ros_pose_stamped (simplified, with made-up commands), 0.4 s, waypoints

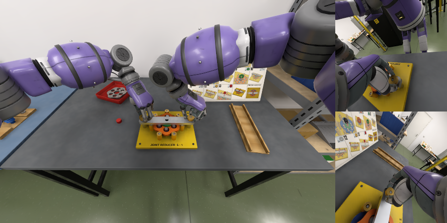R 489 -94 82, 0 0 -100, -10 -99 0, 21, tips 15 28 124, 24 63 124, 6 65 124, -10 43 56. L 492 98 81, 0 -1 -100, 72 69 0, 20, tips 16 -28 124, 24 -66 125, 5 -61 125, -10 -43 56. Base. Head 0 45. Camera 183 0 418, 71 0 -71, 0 -100 0
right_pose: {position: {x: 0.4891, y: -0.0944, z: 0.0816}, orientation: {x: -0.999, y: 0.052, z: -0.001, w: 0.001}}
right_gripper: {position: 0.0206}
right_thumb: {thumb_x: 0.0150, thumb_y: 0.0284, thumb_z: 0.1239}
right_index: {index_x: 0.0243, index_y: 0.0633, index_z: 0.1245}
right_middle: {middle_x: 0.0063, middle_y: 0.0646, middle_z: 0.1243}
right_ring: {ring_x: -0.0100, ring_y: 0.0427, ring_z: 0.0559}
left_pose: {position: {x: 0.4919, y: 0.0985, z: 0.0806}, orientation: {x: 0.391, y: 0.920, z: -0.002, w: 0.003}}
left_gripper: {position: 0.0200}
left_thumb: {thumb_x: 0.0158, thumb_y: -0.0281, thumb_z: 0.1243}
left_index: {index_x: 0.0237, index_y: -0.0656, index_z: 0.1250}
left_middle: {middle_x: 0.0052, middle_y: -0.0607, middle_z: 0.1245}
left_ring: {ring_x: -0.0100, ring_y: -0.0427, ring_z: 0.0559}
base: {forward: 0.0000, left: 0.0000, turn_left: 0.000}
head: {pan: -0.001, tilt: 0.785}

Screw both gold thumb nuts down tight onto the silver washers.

right_pose: {position: {x: 0.4864, y: -0.0958, z: 0.0812}, orientation: {x: -0.999, y: 0.053, z: 0.000, w: 0.001}}
right_gripper: {position: 0.0065}
right_thumb: {thumb_x: 0.0155, thumb_y: 0.0373, thumb_z: 0.1215}
right_index: {index_x: 0.0234, index_y: 0.0608, index_z: 0.1235}
right_middle: {middle_x: 0.0057, middle_y: 0.0611, middle_z: 0.1229}
right_ring: {ring_x: -0.0099, ring_y: 0.0420, ring_z: 0.0564}
left_pose: {position: {x: 0.4856, y: 0.1000, z: 0.0805}, orientation: {x: 0.395, y: 0.918, z: 0.000, w: -0.003}}
left_gripper: {position: 0.0061}
left_thumb: {thumb_x: 0.0168, thumb_y: -0.0344, thumb_z: 0.1231}
left_index: {index_x: 0.0231, index_y: -0.0625, index_z: 0.1244}
left_middle: {middle_x: 0.0048, middle_y: -0.0592, middle_z: 0.1240}
left_ring: {ring_x: -0.0099, ring_y: -0.0424, ring_z: 0.0561}
base: {forward: -0.0001, left: 0.0000, turn_left: 0.000}
head: {pan: 0.001, tilt: 0.784}
